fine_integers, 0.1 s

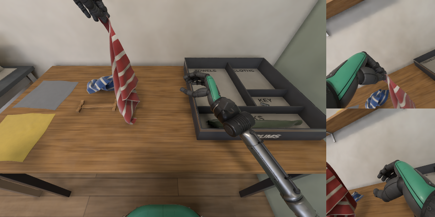R 514 -83 237, 51 81 -30, 80 -33 50, 31, tips 15 24 124, 21 69 125, 4 69 125, -13 70 122, -28 72 109. L 564 169 438, 43 -30 -85, -89 1 -46, 0, tips 15 -40 126, 23 -50 126, 4 -50 127, -13 -46 122, -28 -49 109. Base. Head 0 43. Camera 120 0 535, 67 0 -74, 0 -100 0
51377,-8326,23653,-16676,-16376,-16701,3071,1484,2373,12445,2092,6950,12506,355,6938,12505,-1261,6980,12157,-2760,7155,10935,56400,16901,43780,-19703,21419,-8018,0,1480,-4043,12594,2269,-4977,12552,402,-4968,12706,-1279,-4646,12171,-2753,-4937,10948,0,0,0,-10,7491

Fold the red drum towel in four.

51544,-7963,23506,-16022,-15766,-16810,3108,1487,2382,12445,2079,6987,12513,358,7000,12541,-1237,6968,12172,-2752,7160,10933,56561,16527,43845,-18628,22710,-8184,18,1764,-6782,11515,1958,-3552,11970,459,-4138,12262,-1277,-4721,12169,-2758,-4932,10948,2,2,-1,-8,7491
